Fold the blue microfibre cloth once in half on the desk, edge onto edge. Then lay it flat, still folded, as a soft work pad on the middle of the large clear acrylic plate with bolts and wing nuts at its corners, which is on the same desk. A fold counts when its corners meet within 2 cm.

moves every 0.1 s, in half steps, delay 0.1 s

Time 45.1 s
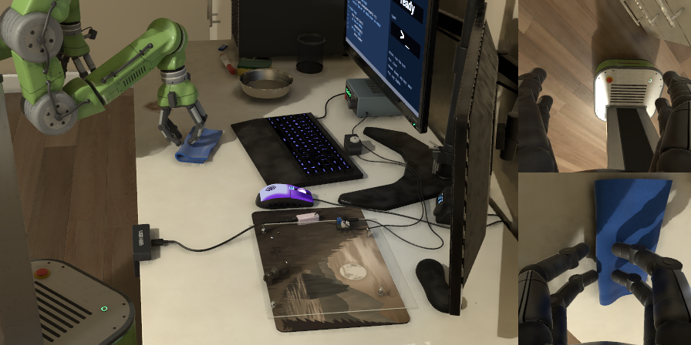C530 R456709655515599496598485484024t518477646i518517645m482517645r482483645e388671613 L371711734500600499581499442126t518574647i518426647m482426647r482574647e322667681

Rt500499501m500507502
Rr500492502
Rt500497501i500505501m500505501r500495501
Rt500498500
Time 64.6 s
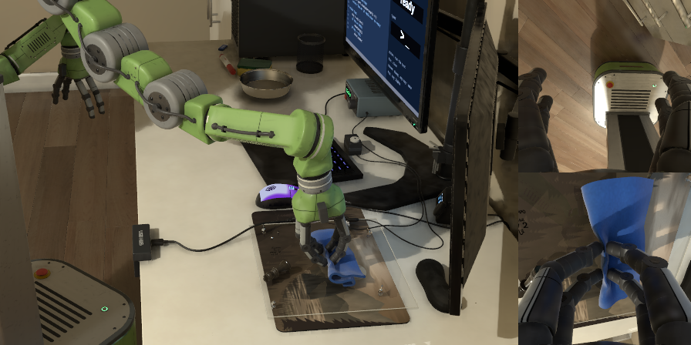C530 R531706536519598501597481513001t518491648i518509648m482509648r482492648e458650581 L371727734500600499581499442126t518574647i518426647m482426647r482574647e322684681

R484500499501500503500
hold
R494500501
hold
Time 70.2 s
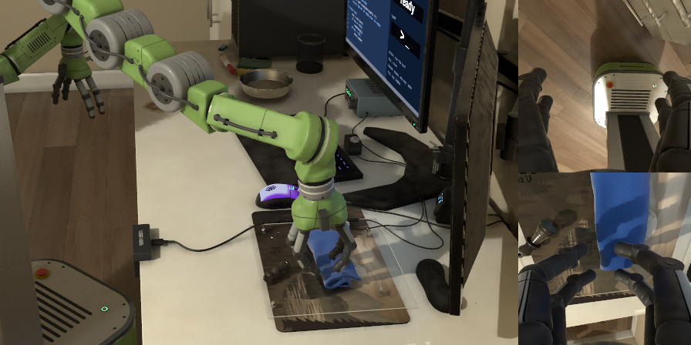C530 R530701523515599501598485513028t518475646i518520646m482520646r482480646e462636573 L371727734500600499581499442126t518574647i518426647m482426647r482574647e322684681

Rt500500501i500502500m500502500r500498500
Ri500507502m500507502r500493502
R503508499t500495502
R506516499
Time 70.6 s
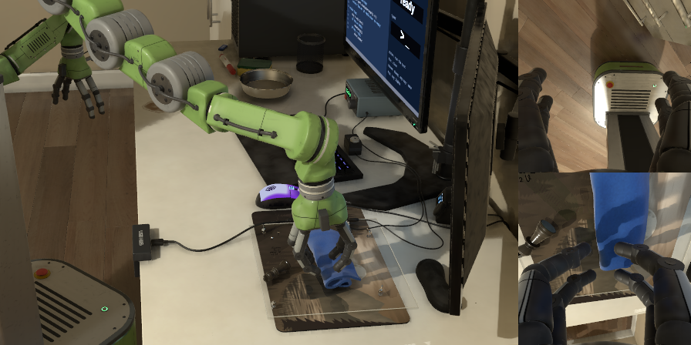C530 R530702523515599501598485513030t518476647i518522646m482523646r482478647e463636572 L371727734500600499581499442126t518574647i518426647m482426647r482574647e322684681

R503520502r500498500
R501518503
R499516502
R497512501
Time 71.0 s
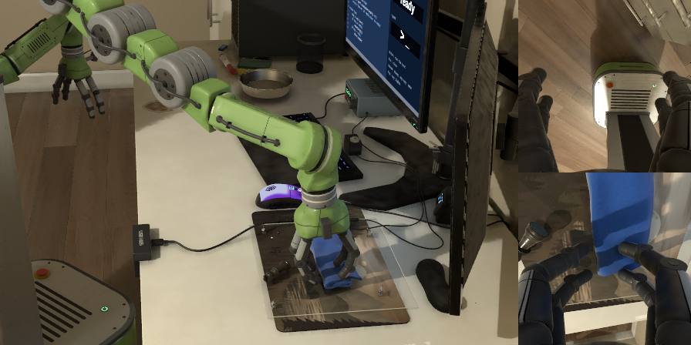C530 R531706523515599501598485513031t518476647i518524647m482524647r482476647e464633572 L371727734500600499581499442126t518574647i518426647m482426647r482574647e322684681

hold
hold
hold
R497502501i500501500
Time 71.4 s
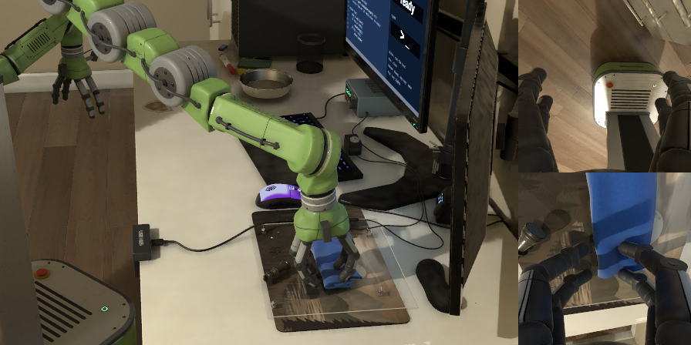C530 R531707523515599501598485513032t518476647i518524647m482524647r482476647e464633572 L371727734500600499581499442126t518574647i518426647m482426647r482574647e322684681

R496504502
R496504502
hold
Rm500499500
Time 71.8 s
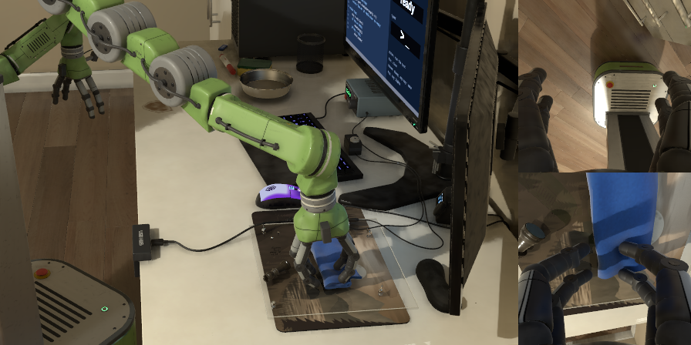C530 R531707523515599501598485513032t518476647i518524646m482525647r482476647e464633572 L371727734500600499581499442126t518574647i518426647m482426647r482574647e322684681

Rt500499500
hold
hold
R496500502t500502500i500499500m500497500r500502500
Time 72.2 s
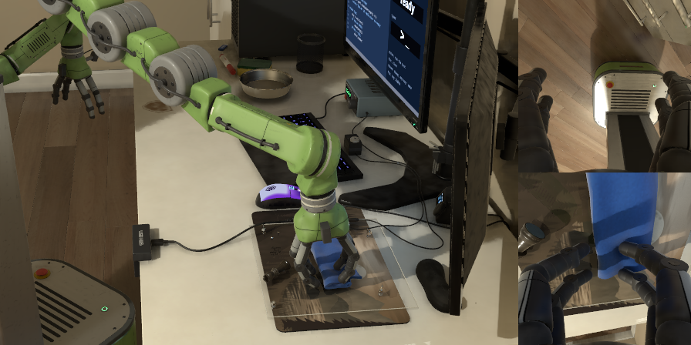C530 R531707523515599501598485513032t518476647i518524646m482524647r482476647e464633572 L371727734500600499581499442126t518574647i518426647m482426647r482574647e322684681

Rt500505500i500496500m500495500r500505500
R498498503m500495500
R499498504t500505500i500496500m500494500r500505500
R499498504t500505500i500496500m500494500r500505500
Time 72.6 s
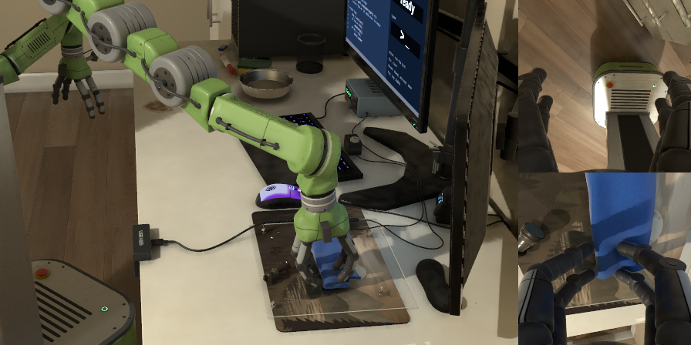C530 R531707523515599501598485513024t518481647i518521646m482520647r482481647e464633572 L371727734500600499581499442126t518574647i518426647m482426647r482574647e322684681

R499498504t500505500i500496500m500494500r500505500
R499498504t500505500i500496500m500494500r500505500
R499498504t500505500i500496500m500494500r500505500
R499498504t500505500i500496500m500494499r500505500
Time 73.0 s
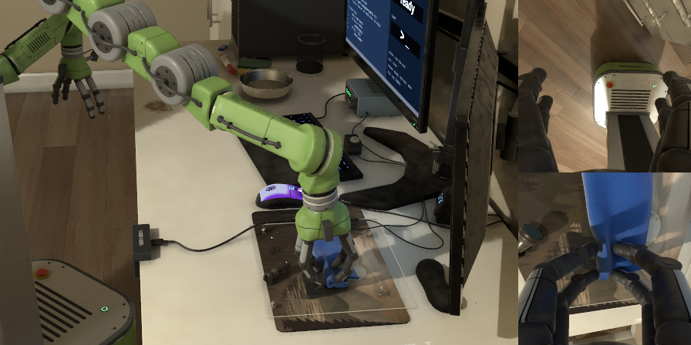C530 R532707524515599501598485513013t518488647i518517646m482514647r482487647e464633572 L371727734500600499581499442126t518574647i518426647m482426647r482574647e322684681

R499500504t500505500i500496500m500494499r500505500
Rt500505500i500496500m500494499r500506500
Rt500505500i500496500m500494500r500506499
Rt500505500i500495500m500494500r500507499
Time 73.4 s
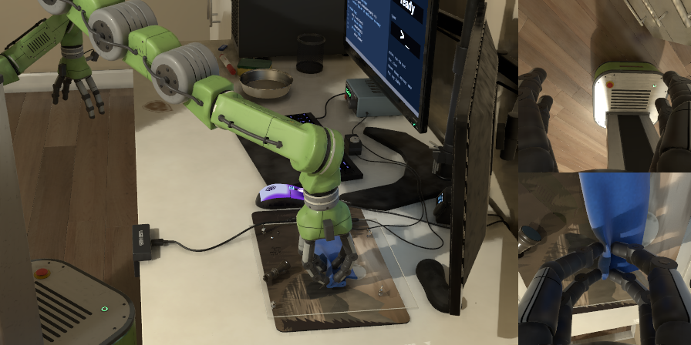C530 R532707524515599501598485513005t518493647i518514647m482511647r482489648e465632572 L371727734500600499581499442126t518574647i518426647m482426647r482574647e322684681

Rt500506500m500498500r500508499
Rt500507499i500494500m500499499r500509499
Rt500503498i500498499r500510498
Rt500507497i500492497m500489497r500510496
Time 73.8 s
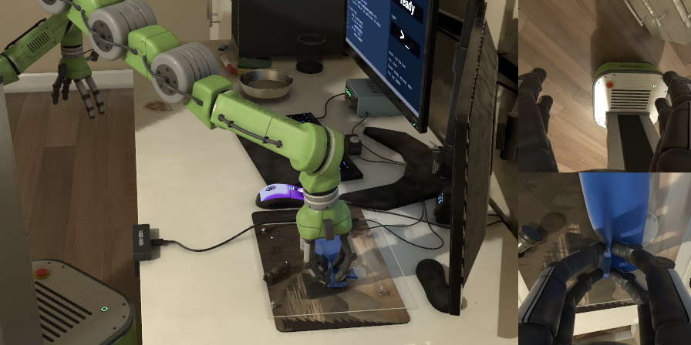C530 R532707524515599501598485513004t518494648i518514648m482513648r482493649e465632572 L371727734500600499581499442126t518574647i518426647m482426647r482574647e322684681

Rt500511495i500486494m500483494r500513493
R499500502t500513494i500484493m500480492r500516491
R499494502501500498500i500484494
R499486502m500483493
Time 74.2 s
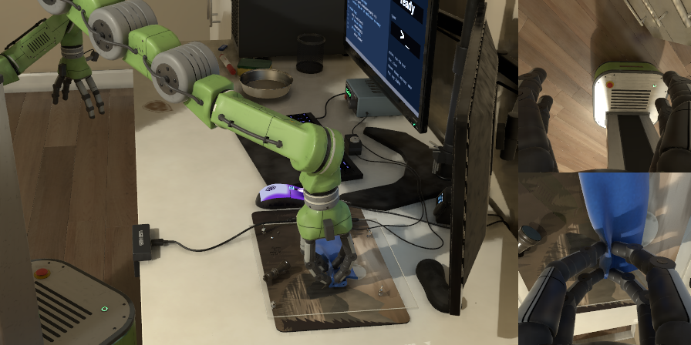C530 R532706524515599501598485513002t518495648i518514647m482510648r482492648e465632572 L371727734500600499581499442126t518574647i518426647m482426647r482574647e322684681

R503478502501500496500
R507472504501500496500
R508468506500500493500
R508466506500500493500
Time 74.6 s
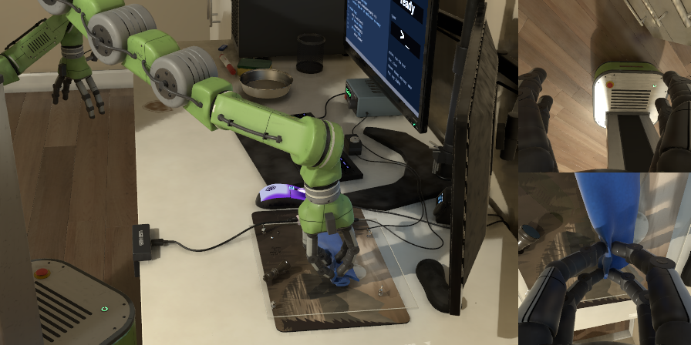C530 R534702525519598501597481513002t518496648i518514647m482510648r482492648e464635573 L371727734500600500581499442126t518574647i518426647m482426647r482574647e322684681

R508470510502500494500
R511470512502500494500
R512474515501500491500
R510478514501500491500
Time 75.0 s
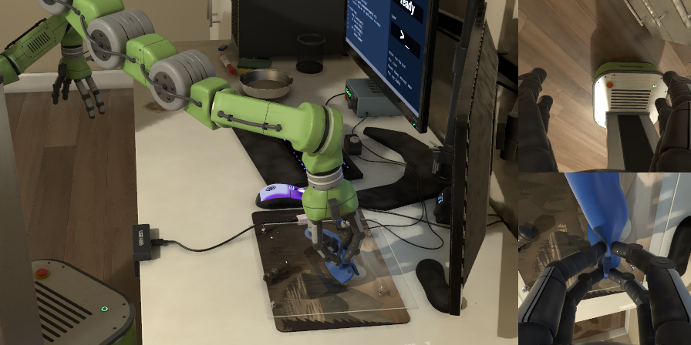C530 R537696527523597502596476513002t518496648i518514647m482510648r482492648e463637574 L371727734500600500581499442126t518574647i518426647m482426647r482574647e322684681

R505484511r500516492
hold
hold
hold
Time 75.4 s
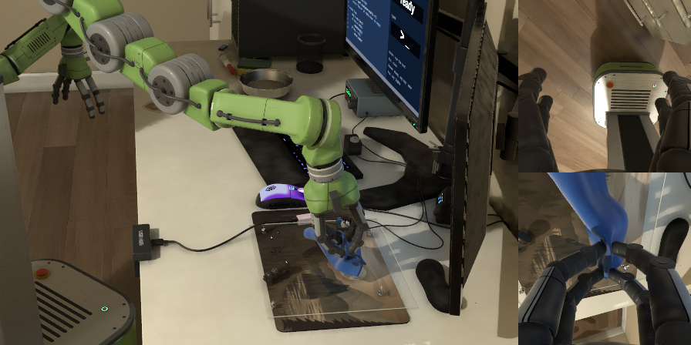C530 R538694528526597502596474513002t518496648i518514647m482510648r482492648e463639575 L371727734500600500581499442126t518574647i518426647m482426647r482574647e322684681

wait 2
R506490502499500497500
R514482505502500494500
R518482505502500494500
R517492504501500496500
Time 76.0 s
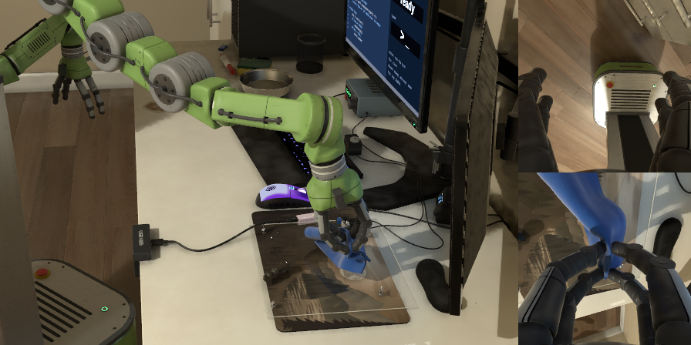C530 R540692529528596503595472513002t518496648i518514647m482510648r482492648e463637575 L371727734500600499581499442126t518574647i518426647m482426647r482574647e322684681

R507506500
R495518497
R483524493
R477524494499500502500
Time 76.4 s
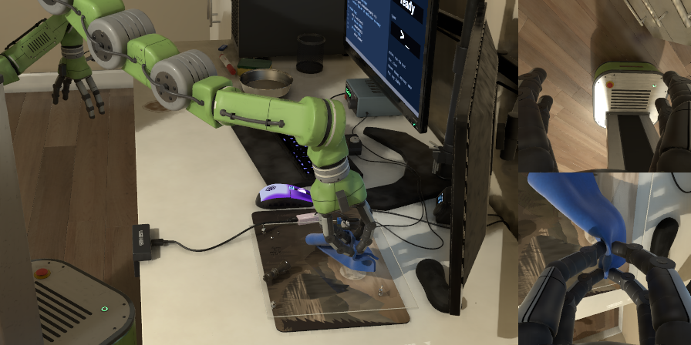C530 R541695528529596503595471513002t518496648i518514647m482510648r482492648e463638574 L371727734500600499581499442126t518574647i518426647m482426647r482574647e322684681

R476522493499500504500
R477520492500500507500
R478520490500500507500
R478520490498500506500
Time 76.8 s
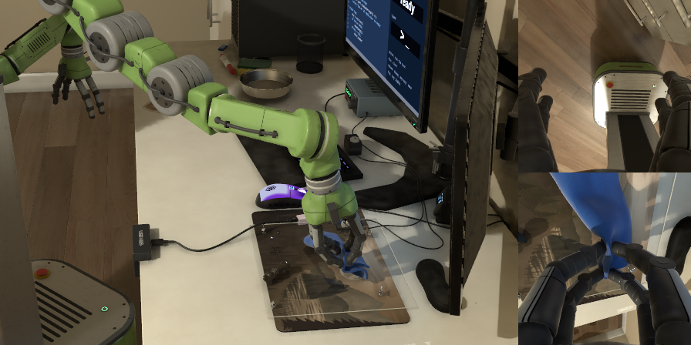C530 R536700526525597503596475513002t518496648i518514647m482510648r482492648e462639574 L371727734500600499581499442126t518574647i518426647m482426647r482574647e322684681

R477518492497500508500
R477516492499500509500
R478512493500500507500
R480512494498500506500
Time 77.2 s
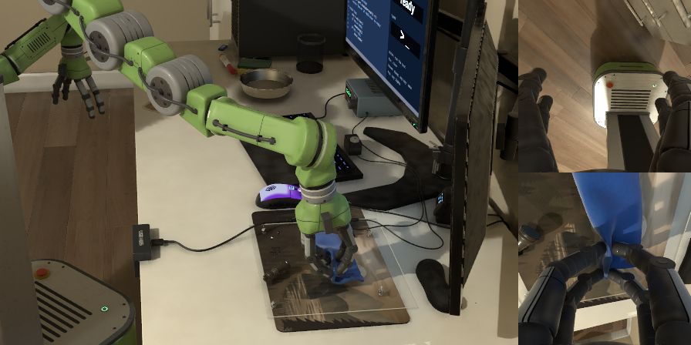C530 R532704524520598502597480513002t518496648i518514647m482510648r482492648e462638573 L371727734500600499581499442126t518574647i518426647m482426647r482574647e322684681

R482510498498500506500
R487508498
R492504502
hold
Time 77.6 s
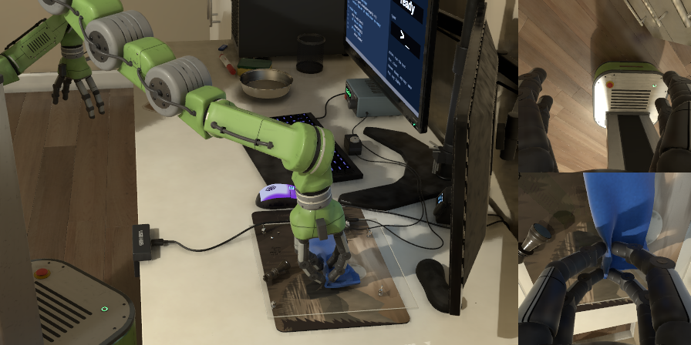C530 R529706524517599501598483513002t518496648i518514647m482510648r482492648e461639573 L371727734500600499581499442126t518574647i518426647m482426647r482574647e322684681

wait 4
Rt500509496i500486495m500486494r500514494
Rt500496498i500497497m500498497r500501496
Rt500483499i500508499m500512499r500487498
Rt500480499i500513499m500517499r500482498
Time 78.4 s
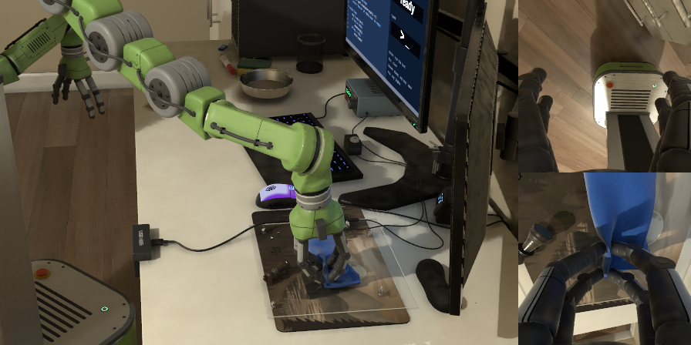C530 R529706524517599501598483513005t518493647i518513646m482510647r482490647e461639573 L371727734500600499581499442126t518574647i518426647m482426647r482574647e322684681

Rt500482500i500514501m500518500r500482500
Rt500492500i500508500m500509500r500490500
Ri500503500m500503500r500497500
hold
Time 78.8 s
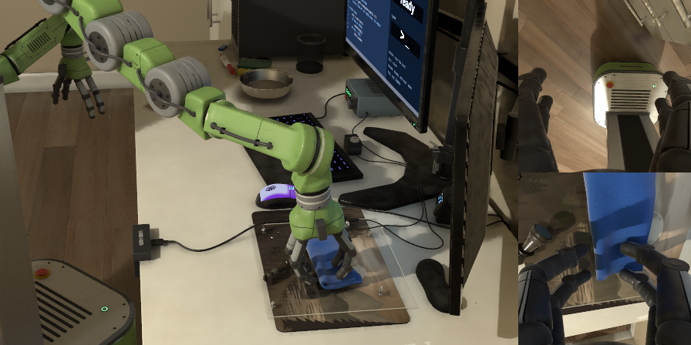C530 R529706524517599501598483513038t518473647i518527646m482527647r482473646e461639573 L371727734500600499581499442126t518574647i518426647m482426647r482574647e322684681

R499496502
R500494500
R499490502
R497488501
R497484501
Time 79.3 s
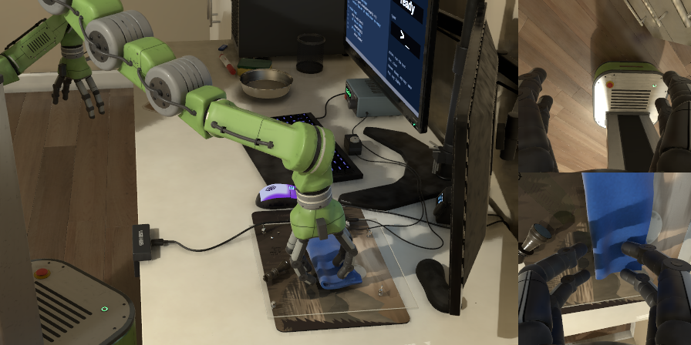C530 R530705524517599501598483513038t518473647i518527646m482527647r482473646e461639573 L371727734500600500581499442126t518574647i518426647m482426647r482574647e322684681

R496484502
R498486503
hold
R499494502
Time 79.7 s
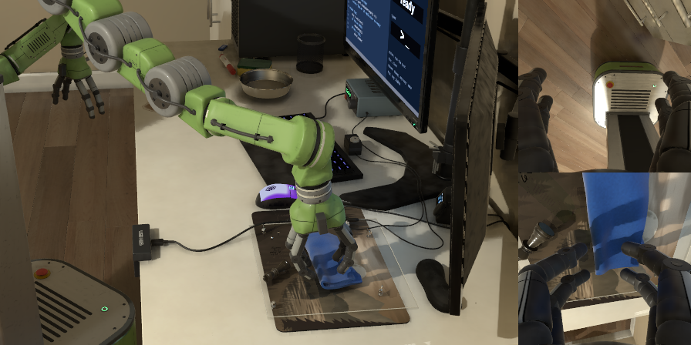C530 R530703524517599501598483513038t518473647i518527646m482527647r482473646e461639573 L371727734500600499581499442126t518574647i518426647m482426647r482574647e322684681

hold
hold
R499484502t500494500i500506500m500505500r500494500
R499470504t500489500i500511500m500511500r500489500
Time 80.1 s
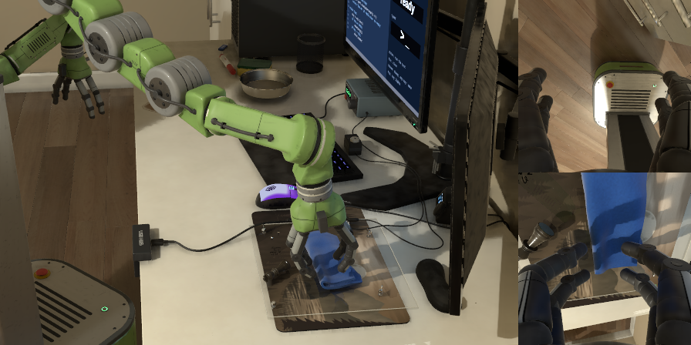C530 R530702524517599501598483513040t518472647i518528646m482528647r482472646e461639573 L371727734500600500581499442126t518574647i518426647m482426647r482574647e322684681

R500460507499500502500t500484500i500516500m500516500r500484500
R497460512t500483500i500518500m500518500r500482500
R497458522501500503500t500483500i500519500m500519500r500481500
R495458533501500503500t500483500i500518500m500518500r500481500
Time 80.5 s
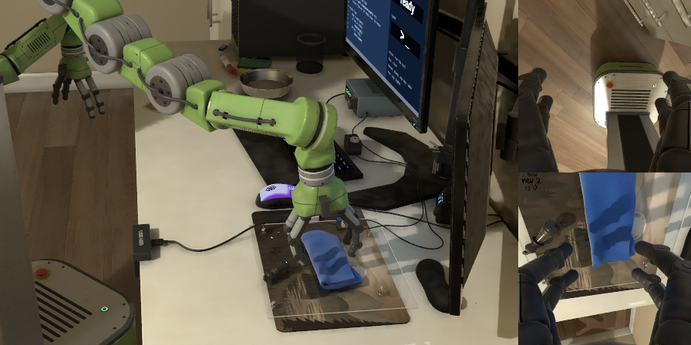C530 R530694526516599501598484513081t518451647i518548647m482548647r482452647e461639575 L371727734500600500581499442126t518574647i518426647m482426647r482574647e322684681

R497462544499500504500t500483500i500518500m500518500r500482500
R497466551499500504500t500483500i500518500m500518500r500482500
R497470554501500506500t500487500i500515500m500515500r500486500
R497474551501500506500
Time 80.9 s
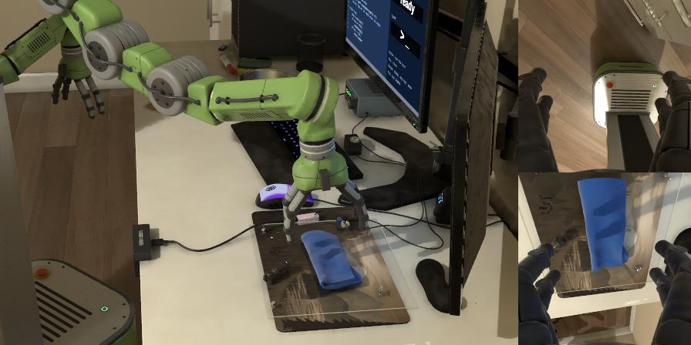C530 R530687536514599500598486513125t518430647i518571647m482571647r482429647e461642580 L371727734500600500581500442126t518574647i518426647m482426647r482574647e322684681

R497480547t500496500r500497500
R495484543499500504500
R495486540
R495484535501500503500
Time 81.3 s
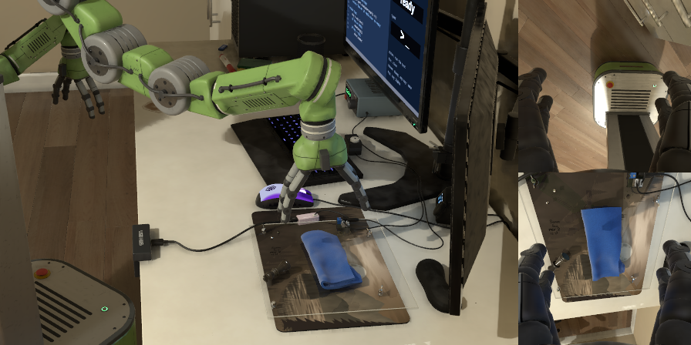C530 R529683545511599499599489513126t518425647i518574647m482574647r482426647e461644585 L371727734500600500581500442126t518574647i518426647m482426647r482574647e322684681

R497490522
hold
hold
hold
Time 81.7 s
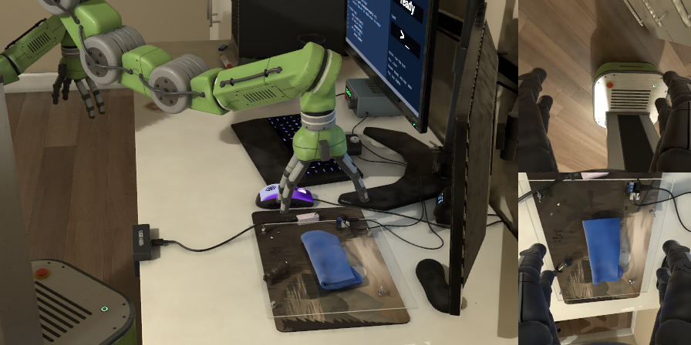C530 R529682548511599500599490513126t518425647i518574647m482574647r482426647e461644586 L371727734500600499581499442126t518574647i518426647m482426647r482574647e322684681

R497498501
R497500505
R497506519494500501500
R497514537487500501500
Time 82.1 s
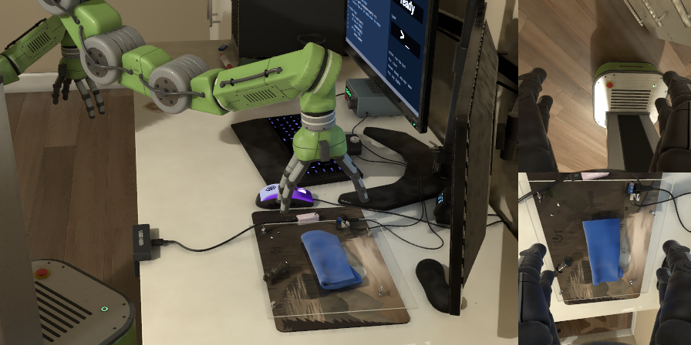C530 R529683549510599499599490513126t518425647i518574647m482574647r482426647e461645588 L371727734500600500581499442126t518574647i518426647m482426647r482574647e322684681

R497516547484500502500
R496516545484500502500
R495516543484500502500
R495518543484500502500
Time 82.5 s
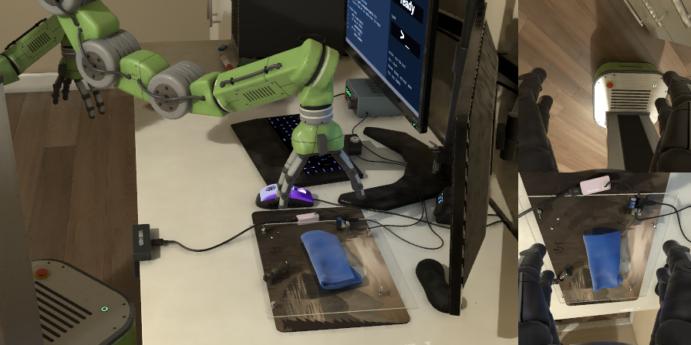C530 R528686558510599487599492514126t518425647i518574647m482574647r482426647e458652597 L371727734500600499581499442126t518574647i518426647m482426647r482574647e322684681

R497518544484500502500
R497516544484500499500
R498514542484500499500
R496512538484500502500
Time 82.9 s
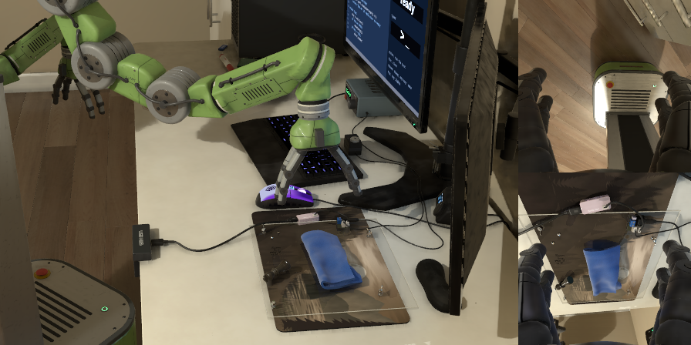C530 R528690566510597476599494515126t518425647i518574647m482574647r482426647e456659605 L371727734500600499581500442126t518574647i518426647m482426647r482574647e322684681

R498508525
hold
hold
hold
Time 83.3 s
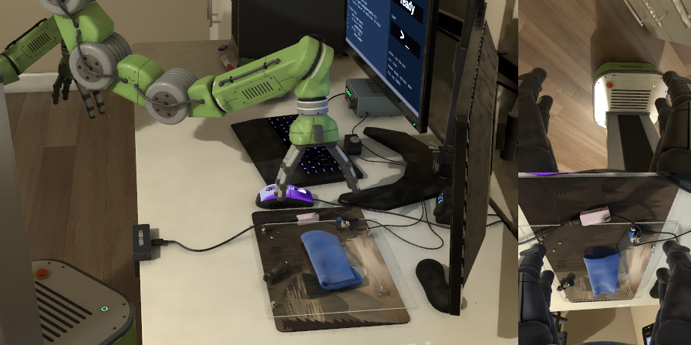C530 R528691570509596472599495515126t518425647i518574647m482574647r482426647e455660608 L371727734500600499581499442126t518574647i518426647m482426647r482574647e322684681

hold
hold
R497500491503500499500t500506500i500494500m500494500r500506500
R499500480505500496500t500512500i500489500m500489500r500511500
R499500470508500496500t500511499i500489499m500489499r500511499
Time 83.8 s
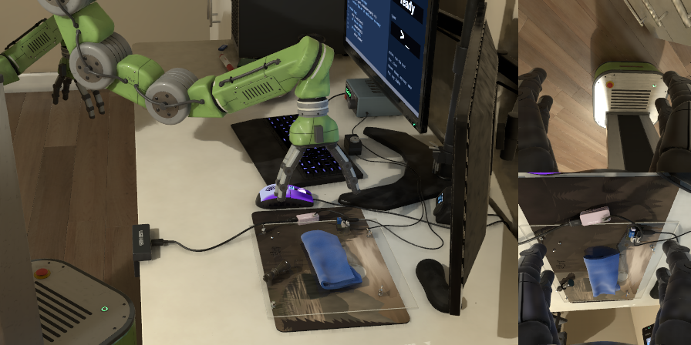C530 R528692568509596473599495515125t518429648i518570647m482570648r482430647e455660606 L371727734500600499581499442126t518574647i518426647m482426647r482574647e322684681

R499500466508500496500t500508499i500490499m500491499r500510499
R496502466509498497500t500506499i500490499m500490499r500511499
R495502465509498497500t500506500i500488500m500489500r500512500
R495502461511498495500t500506500i500488500m500488500r500513500
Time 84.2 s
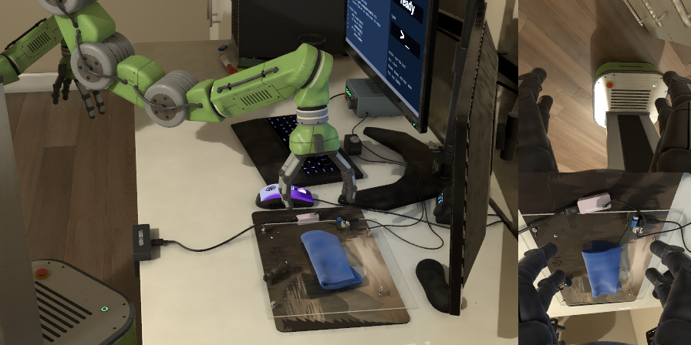C530 R528692562511597480598492515099t518441647i518556646m482556647r482444646e455659601 L371727734500600499581499442126t518574647i518426647m482426647r482574647e322684681

R493504457511500495500t500507500i500487500m500488500r500513500
R491506453512500493500t500508500i500488500m500488500r500513500
R490506454512502493500t500508500i500488500m500488500r500512500
R490506457512502493500t500509500i500488500m500488500r500512500
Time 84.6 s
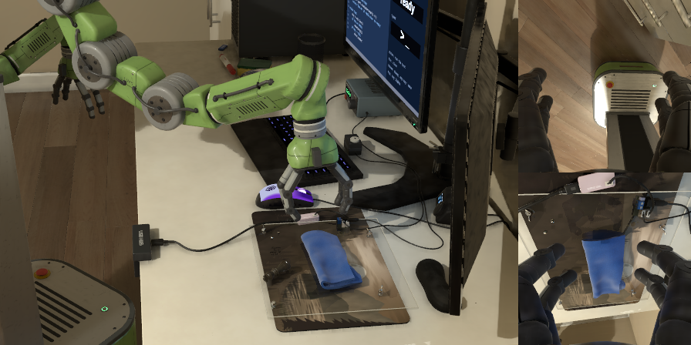C530 R527694553515598487598487515075t518450647i518541646m482542647r482460646e455658594 L371727734500600499581499442126t518574647i518426647m482426647r482574647e322684681

R491508460510502492500t500509500i500488500m500488500r500512500
R493510461510502492500t500509500i500488500m500488500r500512500
R493512464510502492500t500511500i500489500m500488500r500510500
R494514467509502494500t500512500i500495500m500495500r500505500
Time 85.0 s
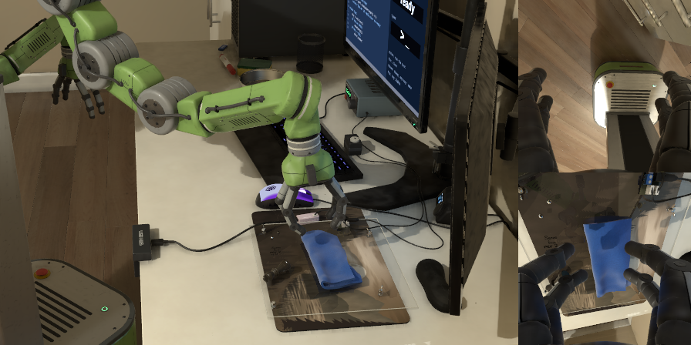C530 R526696545519598495598482512049t518462647i518527647m482528647r482474646e454657588 L371727734500600499581499442126t518574647i518426647m482426647r482574647e322684681

R493516471508504496500t500512500i500496500m500495500r500503500
R494516477507504497500t500508500i500499500m500499500r500501500
R493514481505502496500t500505498i500489497m500489497r500510497
R495508489t500502500i500499500m500499500r500501500
